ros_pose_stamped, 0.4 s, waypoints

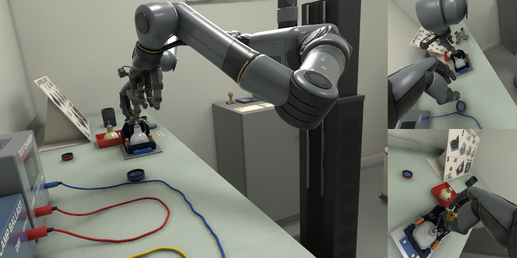R 576 -140 120, 0 0 -100, 44 -90 0, 30, tips 16 23 123, 26 70 124, 6 70 124, -13 40 62. L 536 112 192, 0 0 -100, -31 95 0, 31, tips 16 -23 124, 26 -70 125, 6 -71 125, -13 -41 66. Base. Camera 637 889 322, -25 -93 -26, -95 28 -10
right_pose: {position: {x: 0.5759, y: -0.1402, z: 0.1201}, orientation: {x: -0.975, y: -0.224, z: 0.001, w: 0.002}}
right_gripper: {position: 0.0300}
right_thumb: {thumb_x: 0.0162, thumb_y: 0.0231, thumb_z: 0.1230}
right_index: {index_x: 0.0256, index_y: 0.0697, index_z: 0.1240}
right_middle: {middle_x: 0.0056, middle_y: 0.0695, middle_z: 0.1239}
right_ring: {ring_x: -0.0132, ring_y: 0.0403, ring_z: 0.0617}
left_pose: {position: {x: 0.5360, y: 0.1116, z: 0.1922}, orientation: {x: 0.159, y: -0.987, z: 0.001, w: 0.001}}
left_gripper: {position: 0.0306}
left_thumb: {thumb_x: 0.0164, thumb_y: -0.0235, thumb_z: 0.1236}
left_index: {index_x: 0.0256, index_y: -0.0702, index_z: 0.1252}
left_middle: {middle_x: 0.0056, middle_y: -0.0709, middle_z: 0.1246}
left_ring: {ring_x: -0.0131, ring_y: -0.0406, ring_z: 0.0662}
base: {forward: 0.0000, left: 0.0000, turn_left: 0.000}

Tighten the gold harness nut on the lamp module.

right_pose: {position: {x: 0.5759, y: -0.1407, z: 0.1200}, orientation: {x: -0.768, y: -0.640, z: 0.002, w: 0.008}}
right_gripper: {position: 0.0316}
right_thumb: {thumb_x: 0.0172, thumb_y: 0.0223, thumb_z: 0.1237}
right_index: {index_x: 0.0256, index_y: 0.0710, index_z: 0.1250}
right_middle: {middle_x: 0.0056, middle_y: 0.0708, middle_z: 0.1249}
right_ring: {ring_x: -0.0132, ring_y: 0.0399, ring_z: 0.0660}
left_pose: {position: {x: 0.5354, y: 0.1109, z: 0.1930}, orientation: {x: 0.159, y: -0.987, z: 0.001, w: -0.001}}
left_thumb: {thumb_x: 0.0164, thumb_y: -0.0236, thumb_z: 0.1236}
left_index: {index_x: 0.0260, index_y: -0.0702, index_z: 0.1252}
left_middle: {middle_x: 0.0056, middle_y: -0.0710, middle_z: 0.1244}
left_ring: {ring_x: -0.0133, ring_y: -0.0406, ring_z: 0.0663}
